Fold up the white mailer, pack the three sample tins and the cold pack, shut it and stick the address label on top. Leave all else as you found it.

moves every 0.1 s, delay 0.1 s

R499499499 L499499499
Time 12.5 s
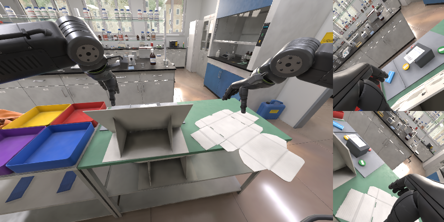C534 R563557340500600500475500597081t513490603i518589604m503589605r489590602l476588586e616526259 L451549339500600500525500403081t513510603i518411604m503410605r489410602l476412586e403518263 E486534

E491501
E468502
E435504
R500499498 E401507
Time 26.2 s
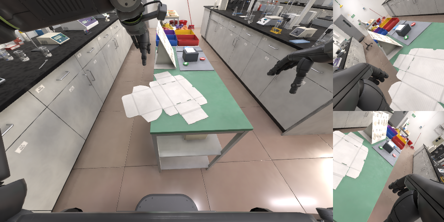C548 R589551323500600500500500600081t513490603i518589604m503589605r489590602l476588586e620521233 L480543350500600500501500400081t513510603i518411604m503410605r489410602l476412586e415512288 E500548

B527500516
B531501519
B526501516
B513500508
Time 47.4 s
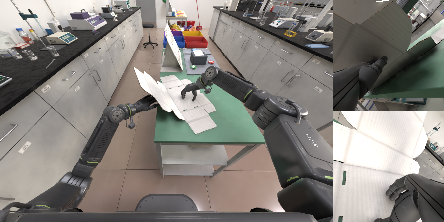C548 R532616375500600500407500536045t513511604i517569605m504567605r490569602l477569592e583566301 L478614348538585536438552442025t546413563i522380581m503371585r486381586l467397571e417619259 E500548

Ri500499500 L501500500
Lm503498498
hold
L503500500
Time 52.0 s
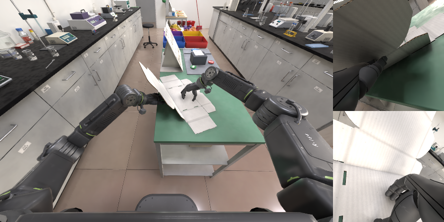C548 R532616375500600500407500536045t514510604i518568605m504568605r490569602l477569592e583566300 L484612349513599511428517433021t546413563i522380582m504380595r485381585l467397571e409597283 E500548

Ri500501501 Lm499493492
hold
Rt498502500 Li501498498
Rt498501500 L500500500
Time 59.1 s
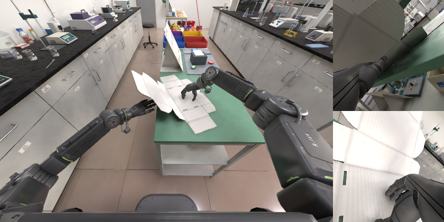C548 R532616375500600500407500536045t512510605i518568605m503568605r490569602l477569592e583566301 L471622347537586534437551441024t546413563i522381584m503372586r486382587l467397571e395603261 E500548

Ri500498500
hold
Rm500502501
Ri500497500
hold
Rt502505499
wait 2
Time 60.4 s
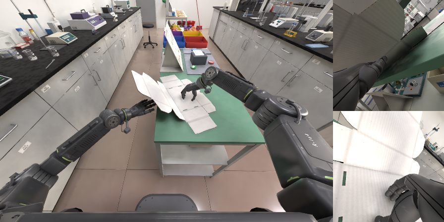C548 R532616375500600500407500536040t514515604i518567605m503567605r490569602l477569592e583566301 L471622346537586534437551441024t546413563i522381584m503372586r486381585l467397571e395603260 E500548

Rt498495500m500504501
Rt498494500
Rt498493500
hold
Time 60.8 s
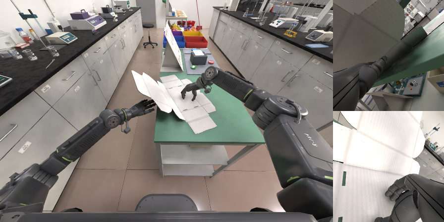C548 R532616375500600500407500536043t513511605i518567605m503567605r490569602l477569592e583566301 L471622346537586534437551441024t546413563i522381583m503372586r486381585l467397571e395603260 E500548

Rm501504501
Li500498497
R501500499500500500500i500499500m501505501
R502496496 Lr500501500
R503491491499499499500t499495500i499501500m500506500r500501500l500502500 Lr499498497
R506488479499497499500t500498500i500503500m500506500r500502500l500503500
R509486466499494500500i500504500m499502500r500503500l500504500
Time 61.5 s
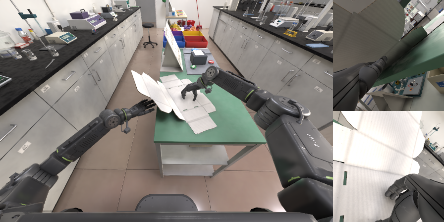C548 R532615374500600500407500536049t512508605i518567605m504571606r490569602l477570592e584566299 L471622346537586534437550441024t546413563i522381584m503372586r486382587l467397571e395602260 E500548

R513489456500491500500t501499500i500505500r500504500l500503500
R515493451500490500500i500504500r500504500l500503500 Lr500497496
R515496449499489500500t500497500i500504500m500501500r500504500l500503499e536498474
R515498449499488500500t500498500i500502500r500502500l500501500
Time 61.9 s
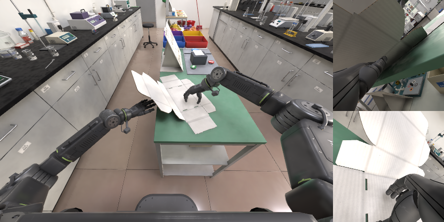C548 R537611360501600501404501527055t513506605i517573605m503573606r490574602l477575592e599565291 L471622346537586534437551441024t546413563i522381584m503372586r485381585l467397571e394603260 E500548

R515498449499488501500t500496500i500504500m500504500r500504500l500504499
R516499449499488501500t500498500i500502500m500502500r500502500l500503499
R515501450499488501500t500495500i500505500m500505500r500505500l500505498
R513504451498489500500t500498500i500502500m500502500r500502500l500502499e522498473
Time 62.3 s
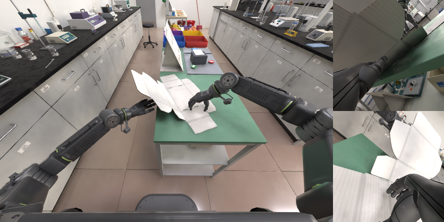C548 R541610345501600501401501516061t512503605i518576605m503576606r490577602l477577591e607564283 L471621346537586534437551441024t546413563i522381584m503372586r485381585l467397571e394602260 E500548

R510508459498490500500t500496500i500504500m500504500r500504500l500503499
R508511468499493500500
R506511480499495500500
Rl500501500 Lr500501500
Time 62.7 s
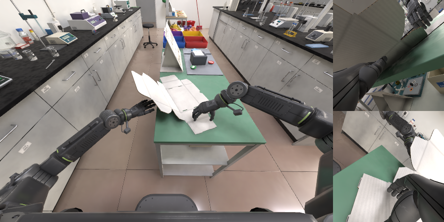C548 R545614331501600500400501504069t512498605i518580605m503580606r489581602l477581589e614565275 L471622346537586534437551441024t546413563i522381583m503372586r485381585l467397571e395603260 E500548

Lr500498497
Lr500497496
hold
hold
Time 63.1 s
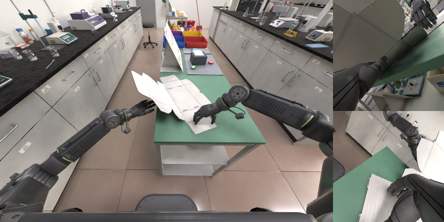C548 R546616329501600499400501502070t512498605i518581605m503581606r489581602l477581590e614565273 L471622346537586534437551441024t546413563i522381583m503372586r486381586l467397571e395603260 E500548

R500501499
R500503499
R500506499
R499508499
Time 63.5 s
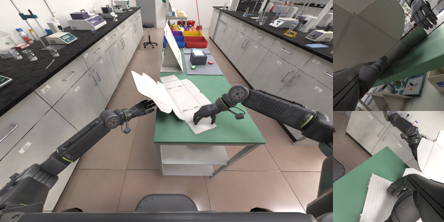C548 R546616329501600499400501502070t512498605i518581605m503581606r489581602l477581590e614565273 L471622346537586534437551441024t546413563i522381583m503372586r486381585l467397571e395603260 E500548

R500509499
R500509499
hold
L500500500r500501500
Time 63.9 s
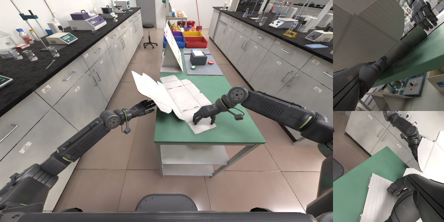C548 R546617330499600500400499502070t512497605i518581605m503580604r489581602l477581590e615566274 L471623347537586534437551441025t546413563i522380583m503372586r486381585l467397571e395603261 E500548

R501507499 Lr500498497
Rm500502501
hold
Rm500502502
hold
Rm500503502
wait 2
Rt501501500 L503499497
L507498493
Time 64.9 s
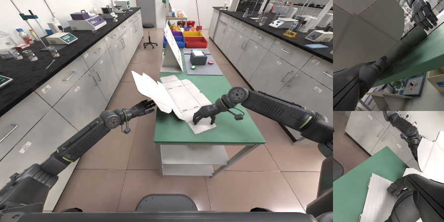C548 R546617330499600500400499502070t512498605i518581605m503580605r489581602l477581590e615566274 L471622347537586534437551441025t546413563i522380582m503372586r486381585l467397571e395603261 E500548

Rm500504502 L511496489
L515494486500500501500
L517492485499500502500i501498498
L518490485
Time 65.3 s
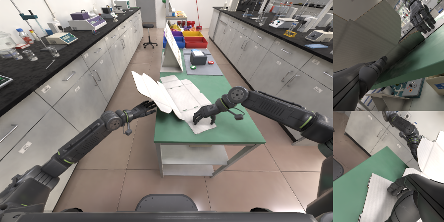C548 R546617330499600500400499502070t513498604i518581605m504580605r489581602l477581590e615566274 L475621343537586534437550441025t546413563i522380582m503372586r486381585l467397571e396605259 E500548

Rm500504502 L519487489498499502500
L519484493498499502500
L518481498497498503500
L517479501496498504500
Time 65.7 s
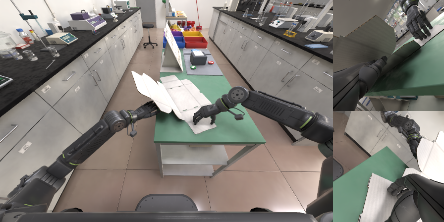C548 R546617330499600500400499502070t513498604i518581605m504580605r489581602l477581590e615566274 L481617340534588533436547440026t546413563i523378580m503372586r486381585l467397571e400607262 E500548

L516479503495497505500
L517479503495496505500
Rm500505502 L518480503495495505500
L520481503495494505500i499500500
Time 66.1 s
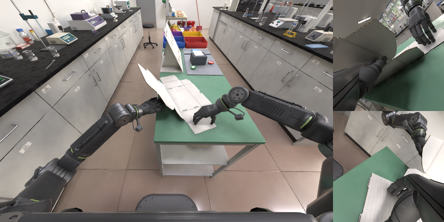C548 R546617330499600500400499502070t513498604i518581605m504580605r489581602l477581590e615566274 L486611340529591529436541435025t546413563i523379581m503372586r486381585l467397571e405607268 E500548

L522483503494494506500r500501500
L523484503494494506500r499498497e525490533
Rm499505501 L523485503493494506500i500500499e522483535
L524486504493494506500e519477536
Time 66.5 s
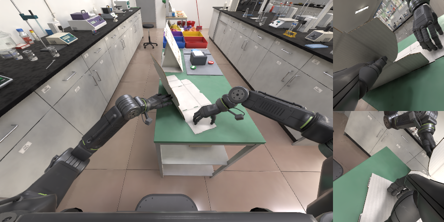C548 R546616330498600500400498502070t513498605i518581605m504581606r489581602l477581590e615566274 L493605341520595524438531428025t546413563i522379582m503372586r485382586l467397571e415605280 E500548

L524487504492494506500i501500499e520473535
Rt500499500 L524489505492493506500i501500499r500497496e521471533
L526492504492493506500e520466532
L527495504491493506500i501499499e518458533
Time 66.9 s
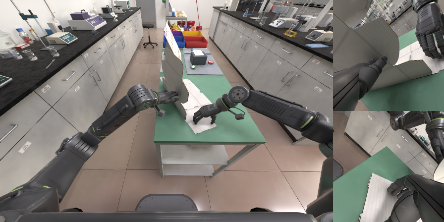C548 R546616330499600500400499502070t513498605i518581605m503581605r489581602l477581590e615566274 L500601342513598517442521422024t546413563i522381582m503372586r485381585l467397571e420598289 E500548

L527497504491494506500i502498498e517452532
L526499504491493506500i502498498e518451529
Rm500505501 L525499505491493506500e522454525
L525500505491494505500i502499499e526458520
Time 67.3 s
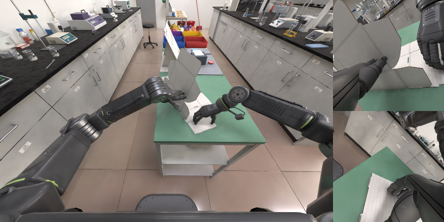C548 R546616330499600500400499502070t513498605i518581605m503581605r489581602l477581590e615566274 L510600343504600506448507415025t546413563i522380581m503372586r485381585l467397571e428579302 E500548

L525502506491495505500i502499499r500501500e529465516
L525505508491495505500r500498497e531470512
Rt500499499 L524508508490496505500r500497496e533475509
L523509508490496505500i502499500e534478507
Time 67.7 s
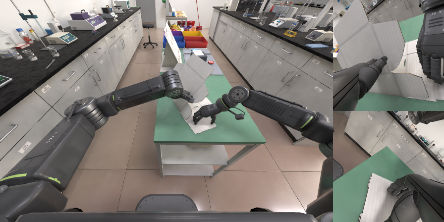C548 R546616330499600500400499502070t513498605i518581605m503581605r489581602l477581590e615566274 L518601345497600495454495411025t546413563i523379581m503372586r486382587l467397571e438568306 E500548

L519510506492496504500e529483504
R499507499m499505501 L514509504494497503500i502501501
L508507503
Rt500500501 Li500501501m503500501
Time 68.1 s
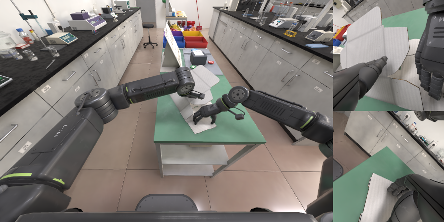C548 R546617330499600500400499502071t513497604i518581605m503582605r489581602l477581590e614566274 L524603347493599487458486410026t546413563i524379581m501371585r486381585l467397571e445564308 E500548

Rm501504501 Lm504500501
R499508499 Lm504501502
Lm505501501
Li500501501m505501502
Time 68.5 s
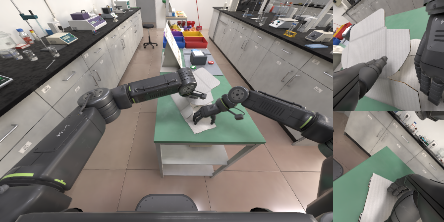C548 R546617330499600500400499502071t513497605i518581605m502581605r489581602l477581590e614566274 L525604347493599487459485410026t546413563i523379581m501370585r486381585l467397571e447564308 E500548

R500507499t499501500m501504501
Rm502504501 Li499501501m506501501
Lm506500500r500501500
Lr500498497
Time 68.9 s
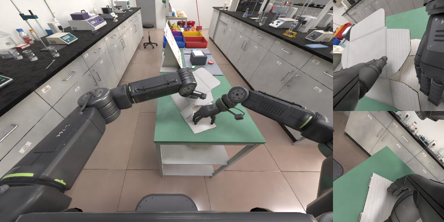C548 R546617330499600500400499503071t513498605i518581605m503582605r489581602l477581590e614566274 L525604347493599487459485410026t546413563i523379581m502370585r486381585l467397571e447564308 E500548

Lm506501500
hold
Rt498501500m502503502 Li499501501
Lm505502502
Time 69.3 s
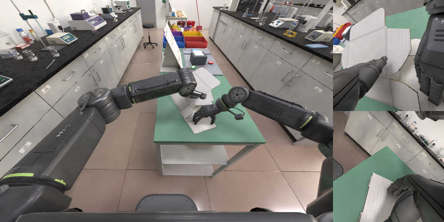C548 R546617330499600500400499503071t513498605i518581605m503582605r489581602l477581590e614566274 L525604347493599486459485410026t546413563i523380581m503370584r486381586l467397571e447564307 E500548

Lm505501502
hold
Lm506502503
Lm506503503
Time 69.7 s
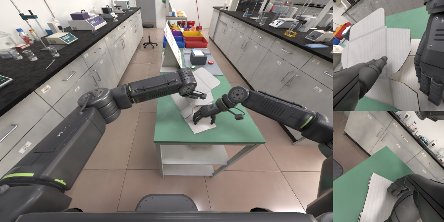C548 R546617330499600500400499503071t513498605i518581605m503582605r489581602l477581590e614566274 L525604347493599486459485410026t546413563i522380581m503370584r486381585l467397571e447564307 E500548

Lm505502502
hold
Rt498501499m501502501 Li499500500m505503503
Lm505504504
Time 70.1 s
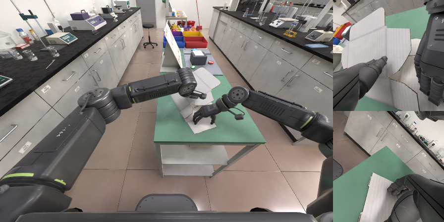C548 R546617330499600500400499503071t513498605i518581605m503582605r489581602l477581590e614566274 L525604347493599486459485410026t546413563i522380582m504370584r486381585l467397571e447564307 E500548

hold
Li501500500
Rt499501501
hold
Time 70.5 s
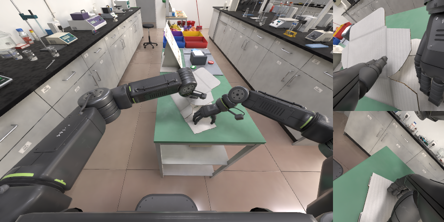C548 R546617330499600500400499503071t512498604i518581605m503582605r489581602l477581590e614566273 L525604347493599486459485410026t546413563i522380582m504370584r486381585l467397571e447564307 E500548

Lm504505505
L497500498499502500500e497495501
Rt499500500 L495497496500503499500
Rm501501502 L489494494502504498500e481487501
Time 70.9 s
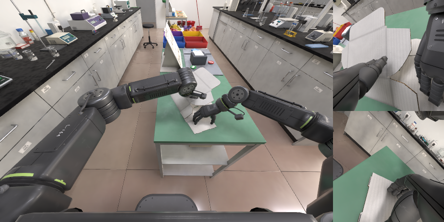C548 R546616330499600500400499503070t512498605i518581605m503582605r489581602l477581590e614566274 L525604347493599486459485410025t546413563i522380582m504371585r486381585l467397571e446563307 E500548

L484491493505505497500m503505506e472484500
L479491492506506497500m502505505r500501500e467480499
L477491493507505496500m501503503r499498497e466480498
L479493494506504496500m500501501e470483497
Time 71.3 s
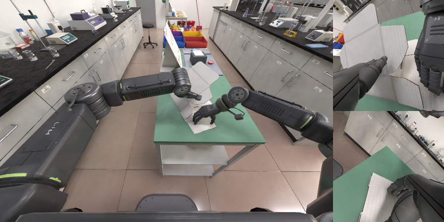C548 R546617330499600500400499503071t512498605i518581605m503582605r489581602l477581590e614566274 L521602345496600492455491411023t546413563i523380582m507374589r486381586l467397571e439559307 E500548

L483495495505503497500m500499499
L489496497503502498500m499498499e485491497
Rt500499500 Lm498497497r500497496
Lm497497497
